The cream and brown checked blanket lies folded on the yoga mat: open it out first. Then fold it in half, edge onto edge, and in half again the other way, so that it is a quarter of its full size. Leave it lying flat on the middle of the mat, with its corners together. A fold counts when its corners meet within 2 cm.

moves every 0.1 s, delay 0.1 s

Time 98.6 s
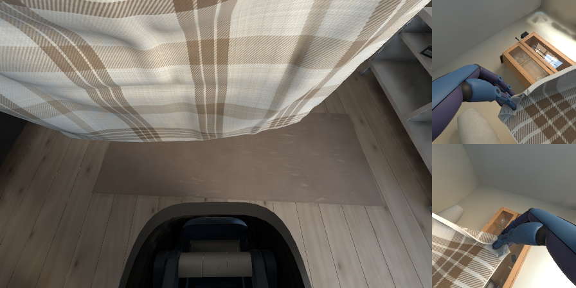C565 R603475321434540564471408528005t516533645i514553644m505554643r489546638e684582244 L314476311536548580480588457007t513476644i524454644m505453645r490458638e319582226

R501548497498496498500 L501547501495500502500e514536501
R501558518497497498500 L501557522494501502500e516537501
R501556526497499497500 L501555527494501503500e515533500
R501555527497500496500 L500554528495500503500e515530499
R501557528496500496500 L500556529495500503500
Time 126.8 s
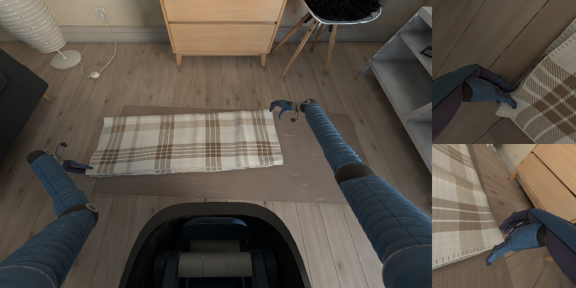C566 R611725409489599512431483570068t515500643i523583642m506583642r489584638e626634275 L303737314567574498574433498005t515474644i524453643m506453642r489458638e381652242

L500497500500500501500
R500498500 L500496500500500505500t501492500i499502498m500499499r500495500
L500496500500499510500t500499500i499493499m500491500r500491499
L501496499500499514500t500505500i500486499m500486499r500486500e523515488
L501495499500499517500t500507500i499487499m500487500r500490499
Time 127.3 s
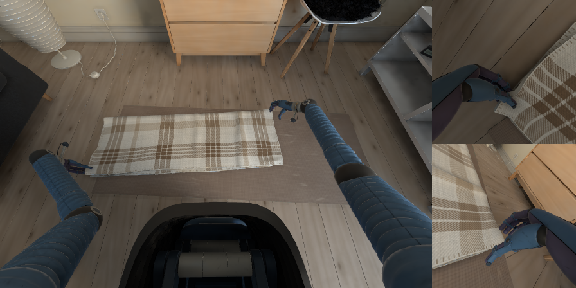C566 R611725409489599512431483570068t515500643i523583642m506583642r489584638e626634275 L303737314559581499581441499010t515473644i523448642m506448642r489451637e384654240

L502495500500499518500t500507500i500490500m500492500r500489500
L502496499501499518500t500503500i500497500r500493500
L502496499501499516500
L502497499500499513500t500499500i500501500
L497499497500498509500m500501500
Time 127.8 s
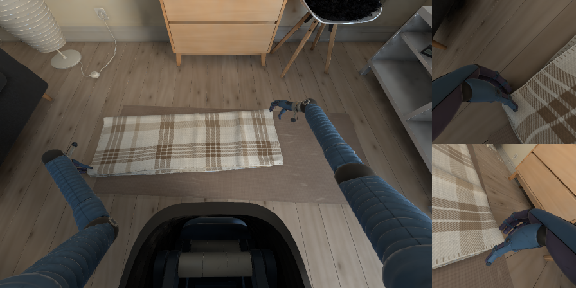C566 R611725409489599512431483570068t515500643i523583642m506583642r489584638e626634275 L302736314531595500595469500027t515480645i523437642m506437642r489438637e397662230

L493503494500498507500
L490502492500498505500
L490502491500498504500
L487500491
L486499490
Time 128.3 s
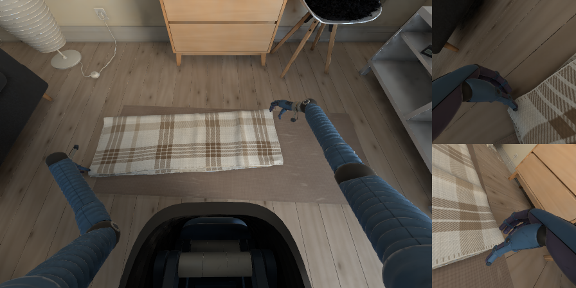C566 R611725409489599512431483570068t515500643i523583642m506583642r489584638e626634275 L297738310521598501598479504026t515479645i523438642m506438642r489438637e399664227

L487495491
L489491493500502501500
L494479497500505502500
L500468500500509503500
L509457504501513504500
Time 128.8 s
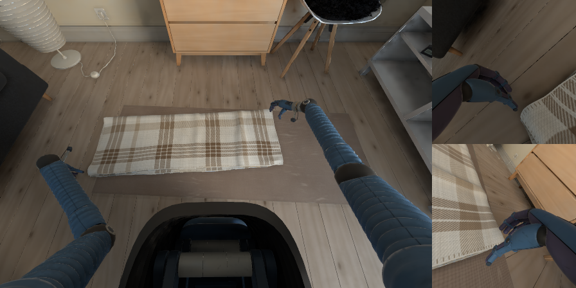C566 R611725409489599512431483570068t515500643i523583642m506583642r489584638e626634275 L292732307519598500598481499026t515479645i523438642m506438642r489438637e396663224

L517451507501517505500
L532455511501519505500
L545464514502520504500
L553472516502520503500
L555476516502519503500
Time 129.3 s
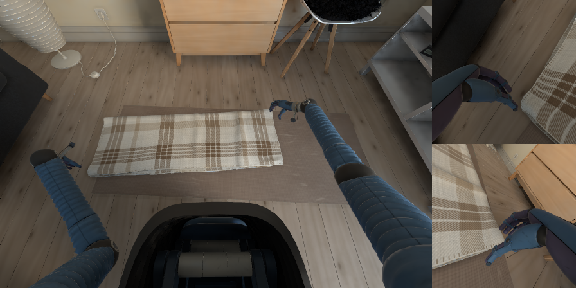C566 R611725409489599512431483570068t515500643i523583642m506583642r489584638e626634275 L307711312509600497594491467026t515479645i523438642m506438642r489438637e400666211

L556477517502519503500
L555478517502519503500
L550479515502518503500
L543483512502515502500
L533487509502511501500
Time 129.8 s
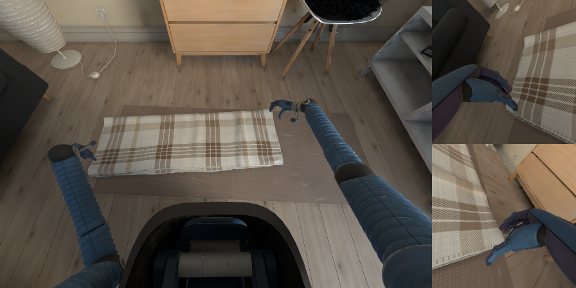C566 R611725409488599512431483570068t515500643i523583642m506583642r489584638e626634275 L334699321501600498578498437026t515479645i523438642m506438642r489438637e408668200

L523491507501508500500
L511495503
hold
L500499500
hold
hold
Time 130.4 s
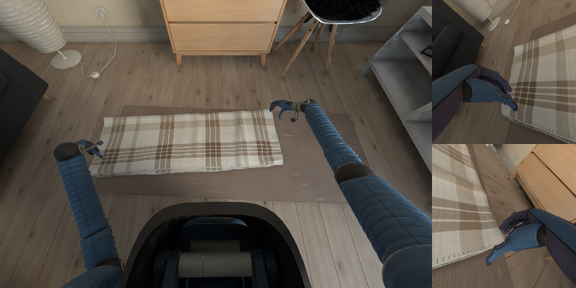C566 R611725409488599512431483570068t515500643i523583642m506583642r489584638e626634275 L342696323500600499571500430026t515479645i523438642m506438642r489438637e409668197

hold
hold
L499500499
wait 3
L511496501502505501500t500504500i500497500m500496500r500496500
L525494503504510501500t500508500i500493500m500493500r500492500
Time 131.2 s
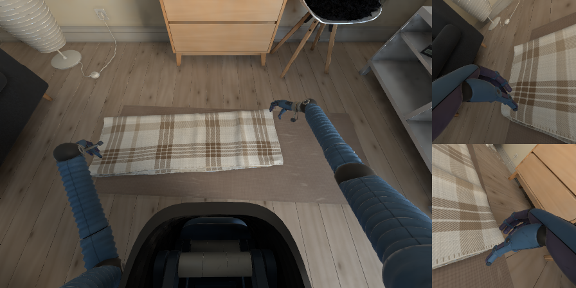C566 R611725409488599512431483570068t515500643i523583642m506583642r489584638e626634275 L342697323500600500571499430026t515479645i523438642m506438642r489438637e409668197

L539492504505514502500t500511499i500490500m500490500r500490500
L550491506507518502500t500511499i500489500m500489500r500489500
L560489507509523502500t500511499i500489500m500489500r500489500
L566488507510525502500t500512499i500489500m500489500r500489500
L569487507509526502500t500508499
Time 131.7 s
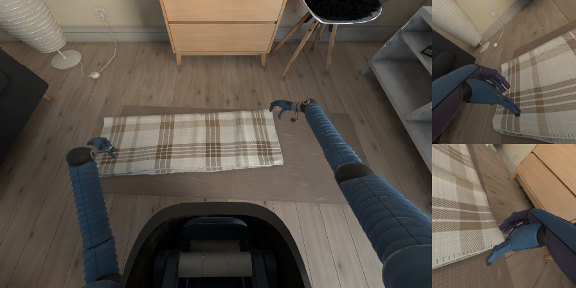C566 R611725409488599512431483570068t515500643i523583642m506583642r489584638e626634275 L364693326498599511548510413053t515492644i523424642m506424642r489424637e411668185

L569488507509526502500
L569489507508526502500
L570491506507526501500
L570492504505526501500
L570492503504526501500
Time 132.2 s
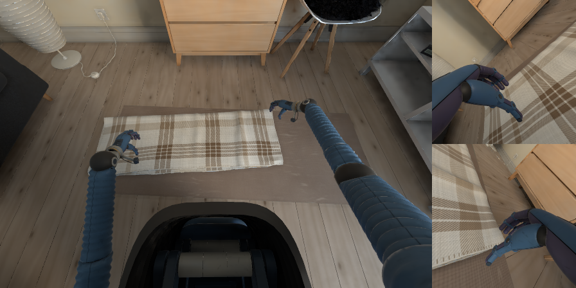C566 R611725410488599512431483570068t515500643i523583642m506583642r489584638e626634275 L401687331501597525502525403068t515500643i523417642m506417642r489416637e403663175

L570493503502525500500
L570495502501524500500e477496524
L570496500499524501500e483498530
L571496499498524502500e487500537
L570497499497523502500e491502543
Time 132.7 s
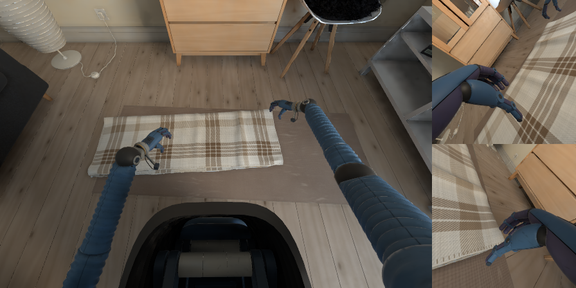C565 R611725409488599512431483570068t515500643i523583642m506583642r489584638e626634275 L440685332509596526459527413068t515500643i523417642m506417642r489416637e391661183

L570499498496523502500e499505547
L571499499495522502500e507507550
L571500499495521502500e516507551
L571503499496519502500e524508548
L571506499496518502500e531508546
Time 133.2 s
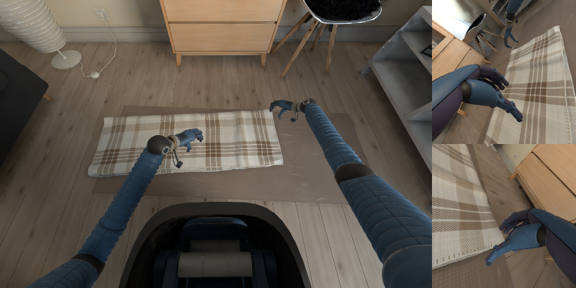C566 R611725409488599512431483570068t515500643i523583642m506583642r489584638e626634275 L478685330512598514426519436068t515500643i523417642m506417642r489416637e392663207

L571509500496516503500e538508544
L571510501496514504500e543507542
L570513500497512504500e547506537
L569515501498510504500e539501541
L569518501498507504500e523491555
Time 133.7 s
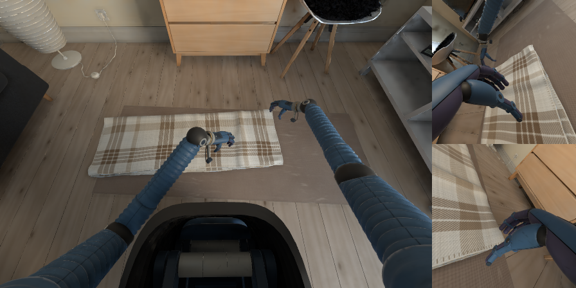C566 R611725409488599512431483570068t515500643i523583642m506583642r489584638e626634275 L516692330508600505410509458068t515500643i523417642m506417642r489416637e413667229

L568520502498506505500e527489553
L566522502498505505500e545493537
L567523501498504504500
L567523502499504504500
L568522502499505504500e560490525
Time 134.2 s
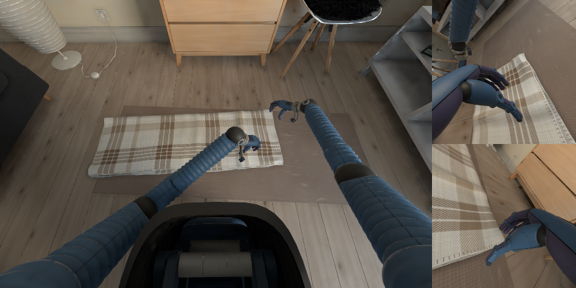C565 R610725409488599512431483570068t515500643i523583642m506583642r489584638e625634275 L552704330498600500405498468068t515500643i523417642m506417642r489416637e434664251

L568522501499505504500e551479542
L568522501499505505500e545466557
L566521502499504505500e549456561
L563521502498504504500e557452553
L553518502499503503500e557454540
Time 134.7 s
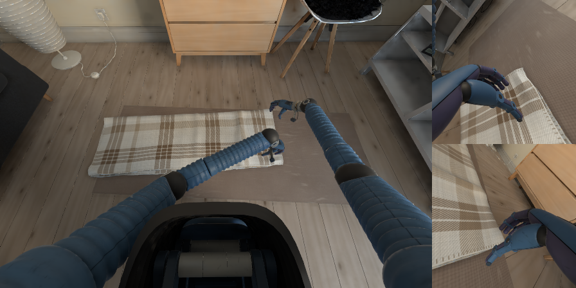C566 R610725409488599512431483570068t515500643i523583642m506583642r489584638e625634275 L588717330487599498403487477068t515500643i523417642m506417642r489416637e462650275

L543514502499502502500e553459527
L530508502499502501500e543468516
L519504502e530478507
L509500501e516489502
hold
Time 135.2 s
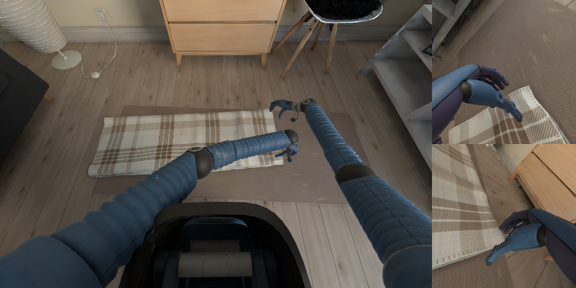C566 R610725409488599512431483570068t515500643i523583642m506583642r489584638e625634274 L608725331482598496403481482068t515500643i523417642m506417642r489416637e486630289

L500498499
hold
hold
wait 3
L499497500
hold
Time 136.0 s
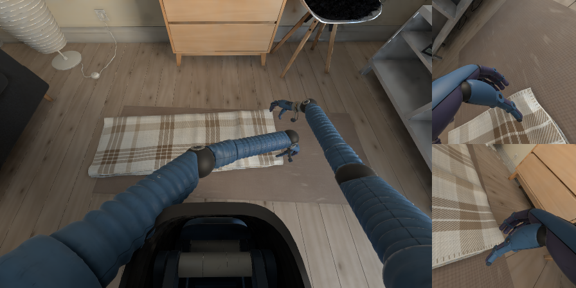C566 R610725409488599512431483570068t515500643i523583642m506583642r489584638e625634274 L609725331482598496403482482068t515500643i523417642m506417642r489416637e487629289

hold
hold
R498508501 L499508498
R495518504 L498519496
R493525504 L498525495
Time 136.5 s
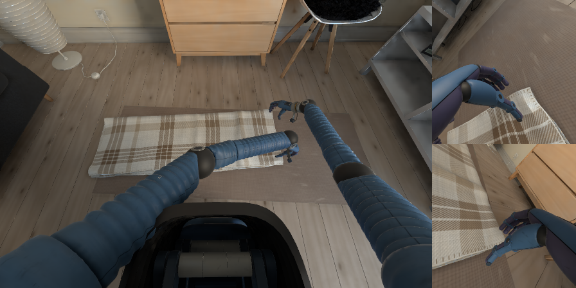C565 R609728410488599512431483570068t515500643i523583642m506583642r489584638e624634276 L609728331482598496403482482068t515500643i523417642m506417642r489416637e487630289

R494523505 L498523496
R495519504 L496520497
R495515503 L496515498
R497507501 L498507498
R499500499
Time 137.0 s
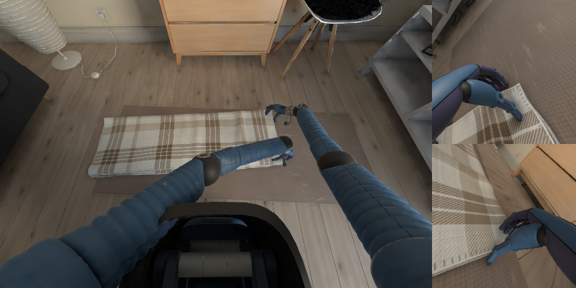C566 R607740412488598512431483570067t515500643i523582642m506582642r489584638e611633286 L607740329482598496403482482068t515500643i523417642m506417642r489416637e492632283

L499499499
Ri500501500
hold
Rt501502501i500499500m500499501r500498500 Lt501499500i500502500m500502500r500502500
R498497500t500505501i500495500m500495501r500495500 L498498499t501495501i500505500m500505500r500505500
R497497501499500499500m500495500 L496498499501500499500
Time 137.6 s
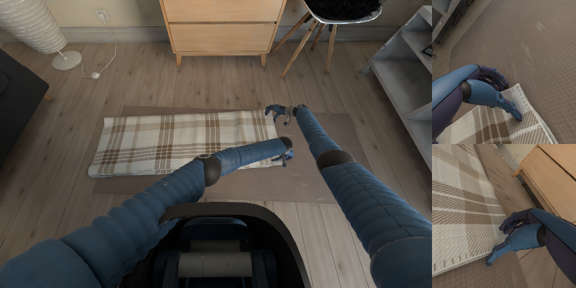C566 R607740412488599513431483570067t515500643i523582642m506582642r489583638e610633287 L607740329482598496403482482067t514499643i523418642m506418642r489417637e493633282

R497498502i500495500m500495500r500495500 L495498499501500498500t501495501i500505500m500505500r500505500
R497498501499500498500t500504501i500495500m500495500r500494500 L495498499500500498500t500495501i500505500m500505500r500505500
R497498501t500505500i500495500m500496500r500495500 L495499499500500498500i500505500m500505500r500505500
R497498501498500498500i500495500m500496500r500494500 L495499499501500498500t500496500i500505500m500505500r500505500
R497498501t500504500i500495500m500496500r500494500 L494499499501500498500t501496500i500505500m500505500r500505500
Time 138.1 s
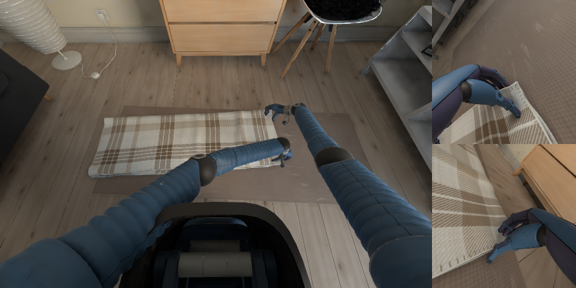C565 R605740414490599511431485570053t515505643i523573642m506573641r489574638e609632290 L606740329485599497403484482051t514492644i523426642m506426642r489425637e489634283

R497498501t500505501i500495500m500496501r500494500 L494499499500500498500t501496500i500505500m500505500r500505500
R497498501498501498500t500505500i500496500m500496501r500494500 L494500499500500497500t501495500i500505500m500505500r500505500
R497498501i500496500m500496501r500494500 L494500499t500495500i500505500m500505500r500505500
R497498501i500496501m500496501r500494499 L494500499500500498500t500495500i500506500m500505500r500505500
R497498501499500499500t500499500i500496501m500496501r500494499 L494501499500500498500t500495500m500505500r500505500e494502501
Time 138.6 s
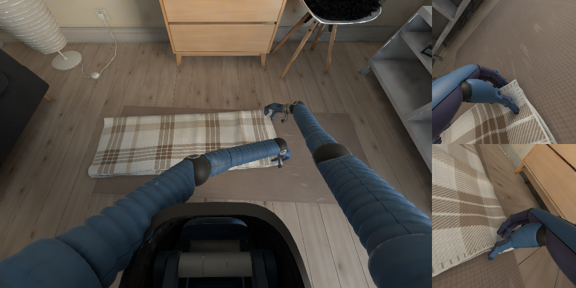C565 R604740416492599509431488571041t515511644i523566642m506566641r489566638e607630293 L604739329488599498402488482038t514485644i524431643m506434642r489431638e483637284

R498499500i500496501m500496501r500494500 Lt500495500i499502499m500505500r500505500
R499499499499500499500i500495500m500496501r500495500 Lt501495500m500505500r500505500
Rt499500500i500495500m500496501r500495500 Lt500495500m500505500r500505500
Ri500495500m500496500r500494500 Lt500495500m500505500r500505500
Ri500494500m500495500r500495500 Lt500499500i500499501m500505500r500505500
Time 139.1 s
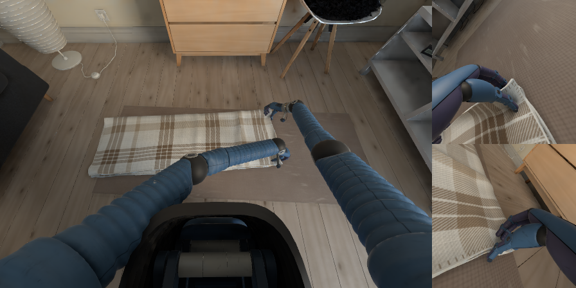C565 R603740417492599508430489571039t515506644i523560643m506560642r489558638e605628295 L603740329489599498402489482029t515481644i523434642m506441642r489438638e481637285

Rt500501500i500499500m499495500r500494500 Lm500506500r500506500
R501500496i499498499m499500500r500497500 Lm500506499r500506500
Rt500506501i499496498m499499499 Lm500506499r500506500
Rt500510502i499493498m500498499 Lt500499500m500506499r501506499
Rt500513502i499492498m500497499 Lt501500500m500506500r501507499
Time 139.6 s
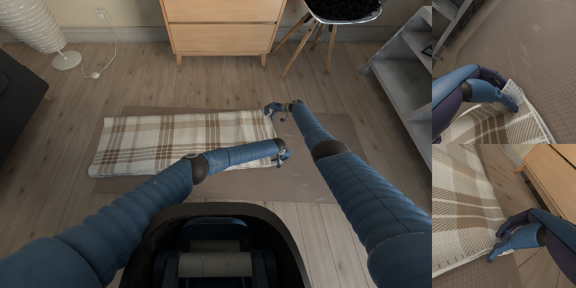C565 R603740417492599508430489571038t515506644i523559642m506559642r489554638e605628295 L603740329489599498402489482027t514482644i523433643m506447643r489445638e481637285

Lm500506499r500507499
R501498496 L498500499i500501499m500502499r500503499
R500491496i499493498m500497500r500498499 L496493498t501486501i500508498m500504497r500499499
R498482495t500509501m500497500 L494483497t502472499i499515495m500507495
R495471495t500509501i500495499m500497500r500498500e526508478 L493472496t503461497i498518494m500511494
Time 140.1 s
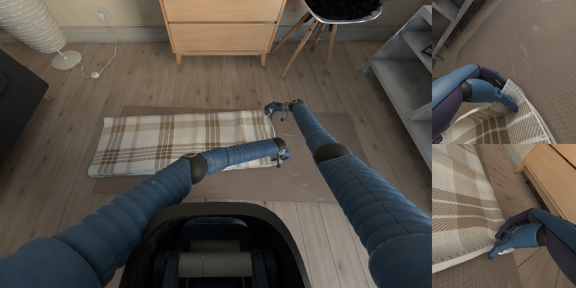C566 R603738415493599508430489571027t515513645i522553641m506557641r489552638e607629292 L602738328489599498402489482021t514479645i523437641m506449642r489447638e480637285

R492462496t500508501i500496500m500496500r500497500e528503479 L492464496t503465496i498515495m500513495r500502500
R492462495t500506500i500496500m500496500r500496500e523500483 L493463496t503466495i498514496m499515495r500504500
R493466494t500505500i500496500m500496500r500496500e517499487 L493466496
R495474495t500505499i500496499m500496499r500496500 L494474496m499516493
R495481497t500506500i499495499m500496500r500496500 L496481497t503466494i499513495m499516493r500503499
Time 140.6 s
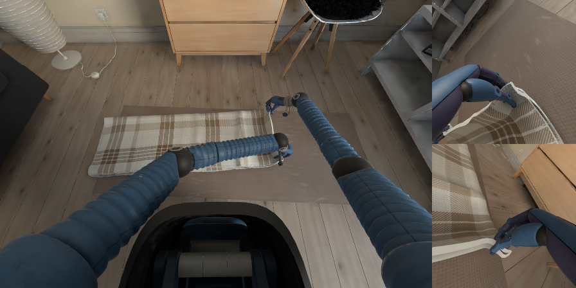C566 R599721413493599508430490571012t515522645i522547641m506551641r489548638e623632280 L598721326490599498402490482010t514471645i522444640m506448643r489449638e467636291

R497489498t500506500i499495499m500496500r500496500 L498490498
R499495499500500500500t500507500i499494499m500496500r500496500 Lm499516493r500503499
R500498499t500507500i499494498 Li498514495
Rt500508500i499493498m500497500 Lm500516493
Rt500509500 Lr500503499
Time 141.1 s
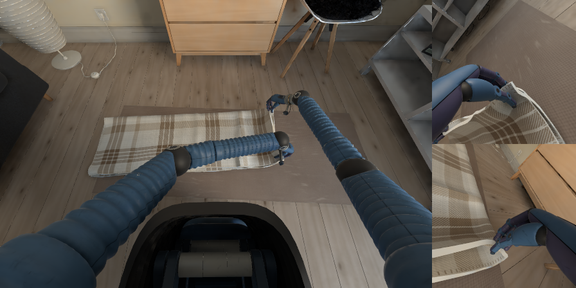C566 R598718413493599508430490571008t515523645i523546642m506546641r489542638e626631278 L597718326490599498402490482010t515472645i522444640m506449643r489450638e465636292

Lt503464494
R499498499i498493498m500498499 Lm500516493
Rt500510500
Li499514494
Rt501510500m500498499 Lr501503499
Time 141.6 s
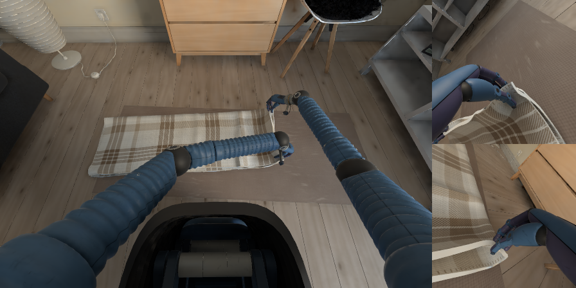C566 R598718413493599508430489571007t514522645i523544643m506545641r489542638e626631278 L598718326490599498402490482010t514472644i522445640m505450644r489451638e465636292

Ri499493497
Lm501516492
hold
Rm499498499 L500498499
Rt500511500 Lt502463494m498517492r500503499
Li497514494
hold
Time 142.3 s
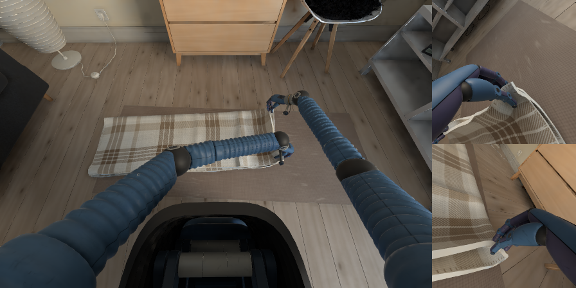C566 R598718413493599508430489571007t515522645i524544643m506544641r489542638e626631278 L598718326490599498402490482010t516472645i523445640m508450644r490452638e465636292

hold
hold
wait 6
R502487498501500501500 L502489498501500499500
R504475497501499502500 L504477497501500498500
R508461495502498502500 L506464497501499496500e495495507
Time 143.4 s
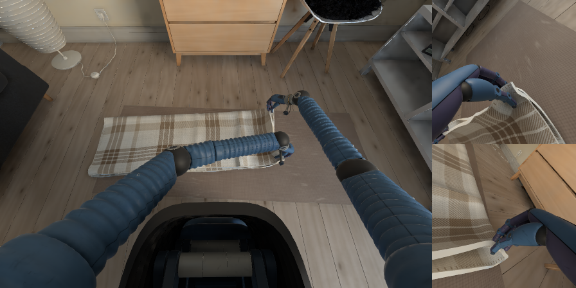C566 R598716413492599508430489571007t515522645i524544643m505544641r489542638e627631277 L598716325491600498402490482010t515472645i522445640m507450644r489452638e464636292

R510452494503497503500 L508455496501499495500e493490512
R512445493504496504500 L510448494501500494500e493480522
R512440493504496505500m500497499 L511443493501500494500e494479521
R513438492504496505500 L511440493501500493500i498515494e496483515
R513438492504497505500 L511441493500500493500e497476521
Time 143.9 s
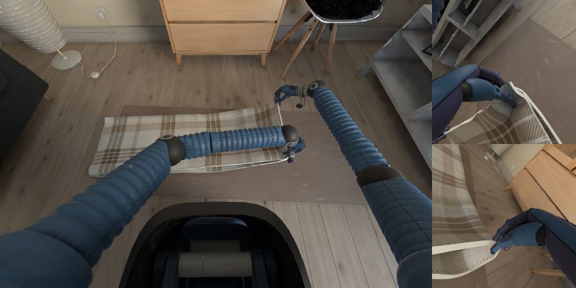C566 R603691410486598514428480566006t515523645i524545643m505544641r489542638e640627269 L603693323500600501402500482010t515472644i522445641m507450644r489452638e459628300

R513438492503497505500t500510500i497491496 L511441494500500493500r500503499e498474522
R513438492503496506500m500499500 L511441494501500493500t503463494e500481515
R513437492504496506500t500510500 L512440493501500493500e501474519
R514437493504496505500 L512440493501500493500t503463494m499518491e503470521
R514437493504497505500t500510500i497490496 L513440494501500492500i499516493e503469519
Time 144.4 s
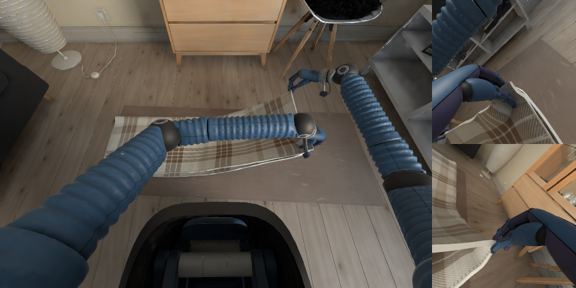C566 R609659406476595519426469560004t515524645i524545644m505541640r489542638e652619263 L609662320513599503403513482009t515472644i522445641m507450645r489452639e457616311

R514437492504497505500 L513441493501500492500t502463494r500504499e504466519
R515437492504497505500t500510500 L513440493501500492500t501462494e505470516
R515438493503498505500m500499500 L512441493501500492500i496516493e505465517
R515439492503498505500 L513443493501500491500i496516493m495519490r500503499e506466515
R516437492504498505500 L514441493502500491500t501462493e507459516
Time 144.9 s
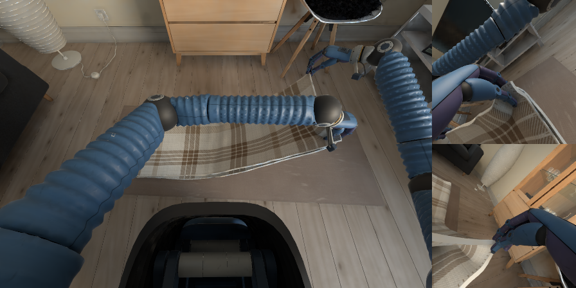C566 R616627402467591524426459554003t515525645i524545644m505540640r489542638e661610260 L617632317526596505405527482009t517471645i524445641m510450646r489454639e458598321

R516439492504498505500t500511500 L514442491502500491500e508465513
R517439492503499505500 L514442492502501491500e508461513
R517439492503499505500 L514443492501501491500i497517492e508459511
R517438491503500505500 L514442492502500491500t501461493r501503499e509458509
R517439491503500505500 L514443492502500490500e509456508
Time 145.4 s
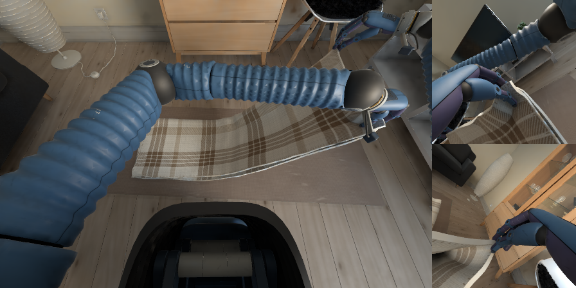C566 R625595398458586530429449549002t515525645i524546644m505540640r489542638e667601259 L625601313542591508411542484008t517471644i523445642m510450646r489455639e462576328

R517441491503500505500 L515444492501500490500e510461506
R518440492504499505500 L515443492501500490500e511459504
R518439492504500505500 L515443492502500490500e511455503
R517439491503500505500 L514441492502500490500i496518492e511458501
R517440491503500505500 L514443492502500490500e510463499
